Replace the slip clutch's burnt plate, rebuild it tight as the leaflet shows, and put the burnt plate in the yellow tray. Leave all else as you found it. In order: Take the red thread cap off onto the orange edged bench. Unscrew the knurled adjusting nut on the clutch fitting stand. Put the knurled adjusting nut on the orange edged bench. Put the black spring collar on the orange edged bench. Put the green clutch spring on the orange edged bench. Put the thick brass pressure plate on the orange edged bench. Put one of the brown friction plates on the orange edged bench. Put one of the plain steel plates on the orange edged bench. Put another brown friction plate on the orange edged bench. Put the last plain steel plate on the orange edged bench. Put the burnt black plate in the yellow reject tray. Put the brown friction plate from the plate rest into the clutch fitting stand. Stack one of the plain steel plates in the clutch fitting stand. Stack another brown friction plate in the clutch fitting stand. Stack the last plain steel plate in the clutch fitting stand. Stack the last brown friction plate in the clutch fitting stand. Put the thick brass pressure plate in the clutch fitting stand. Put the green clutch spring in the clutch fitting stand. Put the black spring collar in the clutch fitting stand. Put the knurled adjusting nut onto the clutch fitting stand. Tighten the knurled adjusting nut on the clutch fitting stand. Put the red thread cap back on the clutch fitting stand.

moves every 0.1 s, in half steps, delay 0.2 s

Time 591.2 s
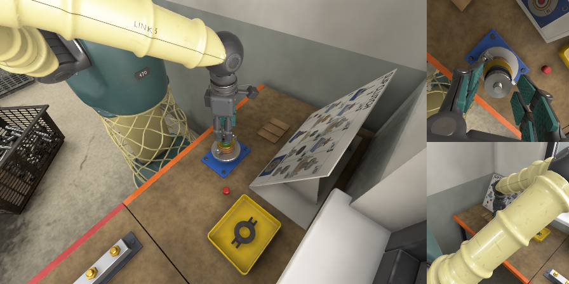C552 R503611348500600499478499402044e408493304

hold
hold
hold
hold
R500500500
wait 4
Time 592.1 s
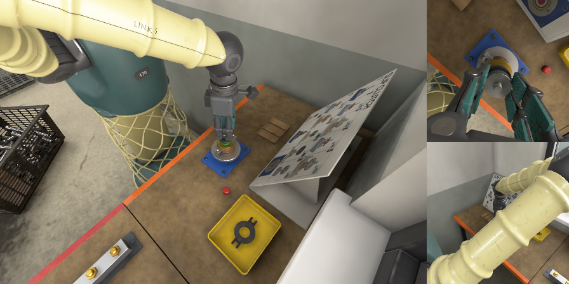C552 R503611348500600499478499402037e408493304

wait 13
R500500500500516500500
R500500500500546500500
R500500500500566500500
R500498502500572498500
R500498502500572498500
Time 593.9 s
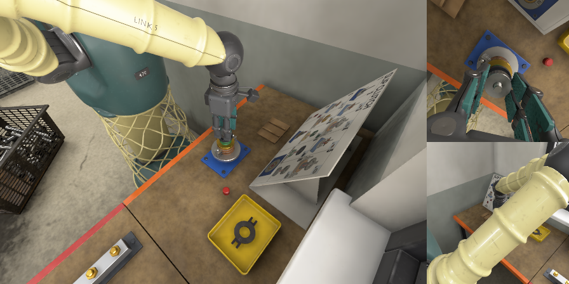C552 R503611348500600499451499413037e409489308

R500498502500572500500
R500498502500572500500
R500498502500572500500
R500498502500570500500
